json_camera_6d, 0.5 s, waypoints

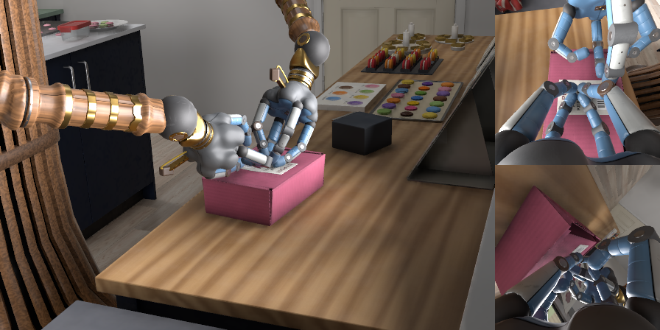R -18 -7 1526, 40 27 87, 28 -94 17, 26, tips 0 1 178, 34 0 132, 0 47 179, -34 0 133. L 53 -17 1540, -34 89 -32, -89 -41 -20, 8, tips 0 14 179, 14 0 179, 0 -14 179, -15 0 179. Base. Camera 1411, -5 -94 -34
{"right": {"position": [-0.018, -0.007, 1.526], "rotation": [-0.872, -0.180, 0.456, 0.282, -0.945, 0.167], "gripper": 0.026, "thumb": [0.000, 0.001, 0.178], "index": [0.034, 0.000, 0.132], "middle": [0.000, 0.047, 0.179], "ring": [-0.034, 0.000, 0.133]}, "left": {"position": [0.053, -0.017, 1.540], "rotation": [0.306, -0.215, -0.927, -0.889, -0.412, -0.198], "gripper": 0.008, "thumb": [0.000, 0.014, 0.179], "index": [0.014, 0.000, 0.179], "middle": [0.000, -0.014, 0.179], "ring": [-0.015, 0.000, 0.179]}, "base": [0.000, 0.000, 0.000]}

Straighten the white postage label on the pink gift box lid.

{"right": {"position": [-0.020, -0.007, 1.522], "rotation": [-0.872, -0.180, 0.456, 0.283, -0.945, 0.167], "gripper": 0.026, "thumb": [0.000, 0.000, 0.179], "index": [0.034, 0.000, 0.132], "middle": [0.000, 0.047, 0.179], "ring": [-0.034, 0.000, 0.133]}, "left": {"position": [0.053, -0.015, 1.540], "rotation": [0.307, -0.213, -0.927, -0.888, -0.413, -0.199], "gripper": 0.017, "thumb": [0.000, 0.014, 0.179], "index": [0.014, 0.000, 0.179], "middle": [-0.003, -0.023, 0.183], "ring": [-0.016, 0.000, 0.180]}, "base": [0.000, 0.000, 0.000]}
